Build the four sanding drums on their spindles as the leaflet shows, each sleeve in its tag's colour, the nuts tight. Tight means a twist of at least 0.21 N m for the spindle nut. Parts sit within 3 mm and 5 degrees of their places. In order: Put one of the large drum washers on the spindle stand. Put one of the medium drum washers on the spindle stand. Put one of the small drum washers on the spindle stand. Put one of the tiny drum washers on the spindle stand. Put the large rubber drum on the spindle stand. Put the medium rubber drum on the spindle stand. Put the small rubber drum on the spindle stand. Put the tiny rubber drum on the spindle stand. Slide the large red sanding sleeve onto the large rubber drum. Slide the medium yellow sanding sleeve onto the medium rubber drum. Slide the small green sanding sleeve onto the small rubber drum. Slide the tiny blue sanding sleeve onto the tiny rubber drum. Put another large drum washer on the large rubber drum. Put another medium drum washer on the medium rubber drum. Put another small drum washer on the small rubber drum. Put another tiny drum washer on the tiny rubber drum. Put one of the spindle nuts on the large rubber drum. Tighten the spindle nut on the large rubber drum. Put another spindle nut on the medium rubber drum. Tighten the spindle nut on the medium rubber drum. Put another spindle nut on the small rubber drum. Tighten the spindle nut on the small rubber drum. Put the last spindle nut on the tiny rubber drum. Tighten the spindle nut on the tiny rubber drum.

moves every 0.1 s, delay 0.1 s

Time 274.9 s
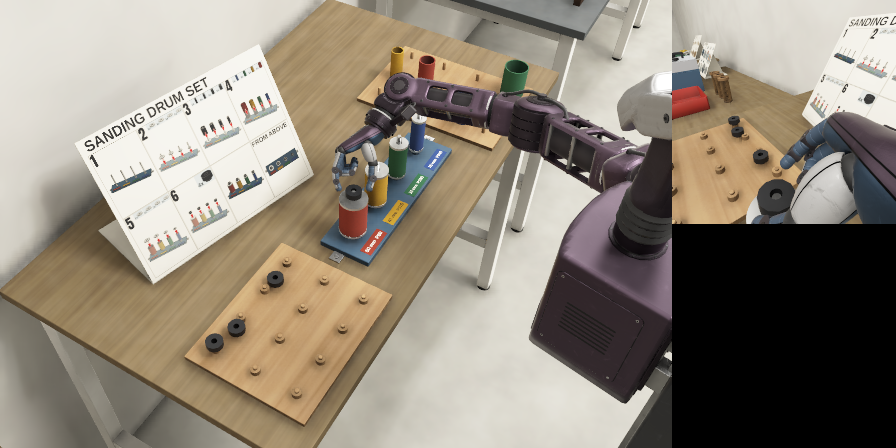C548 R508748494500570429401488488029t512510604i512568605m505537562r492534555l482534549e587713497

R500496497513486506500
R500497497513486506500e491488500
R500496497513486505500
R500496496512487505500
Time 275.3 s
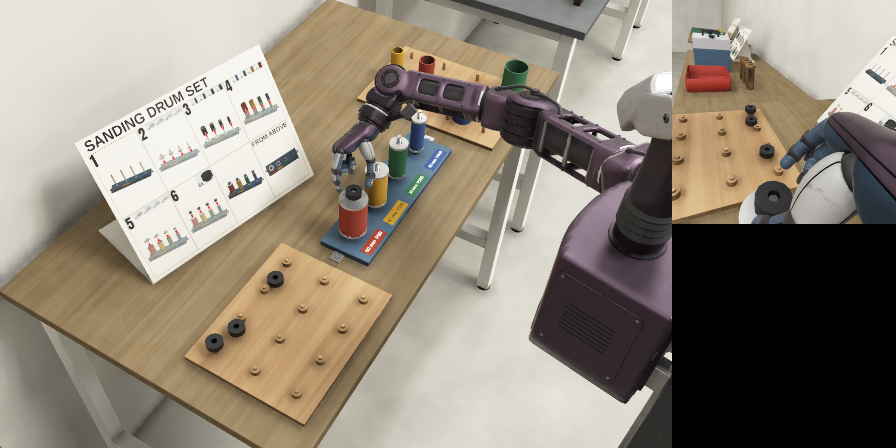C548 R508747494506581441406484469029t512510604i512568605m505537562r492534555l482534549e583709496

R500496496512487506500
R500497497513486506500e496487501
R500497497513486506500
R500497497512487506500e498486502
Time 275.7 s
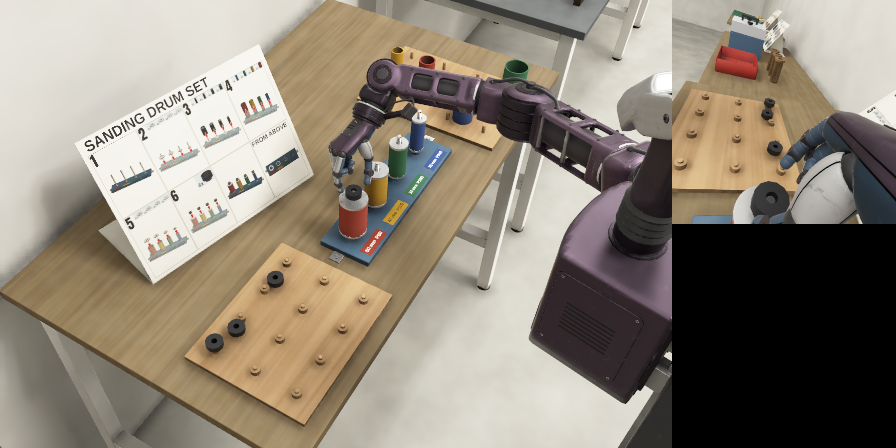C548 R508746494509591460417485447029t512510604i512568605m505537562r492534555l482534549e581705496

R500497496512486506500
R501496497513486506500e500487502
R501497496513487505500e502488502
R501497497513487506500e502488503
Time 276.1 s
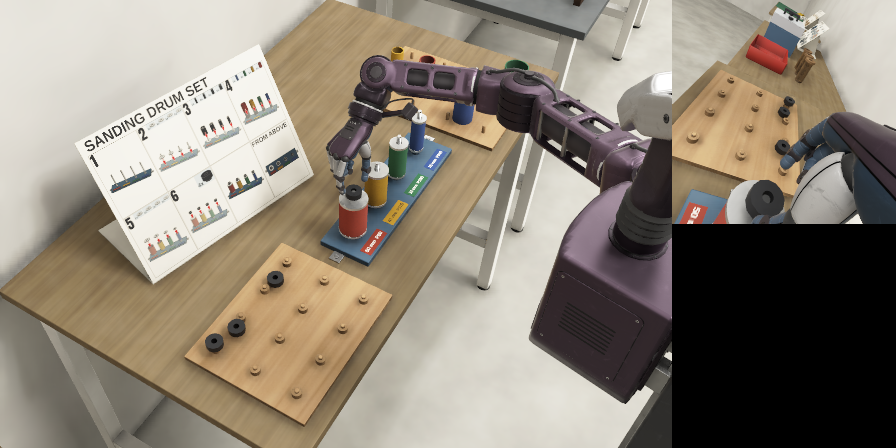C548 R508745494507597478430489429029t512510604i512568605m505537562r492534555l482534549e580700497

R501498496512487506500
R500497497510489505500
R500498498508492503500
R500498498505495502500
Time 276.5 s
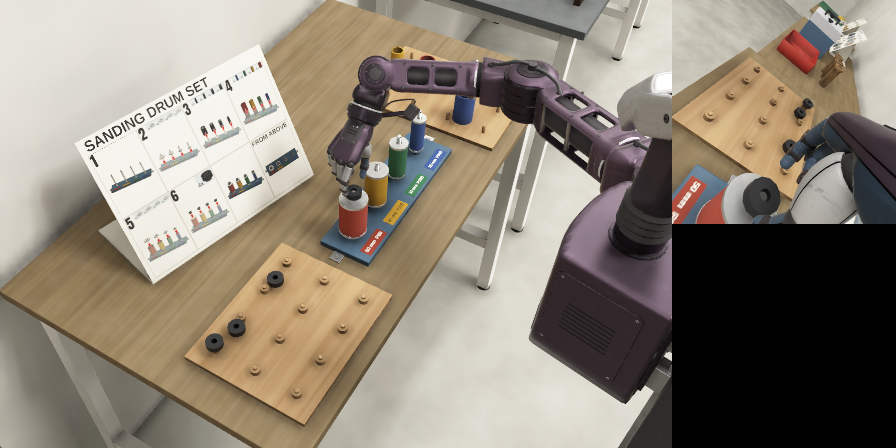C548 R508745494502600496444497417029t512510604i512568605m505537562r492534555l482534549e581696498

hold
hold
R500499499500500500500
hold
R500500498
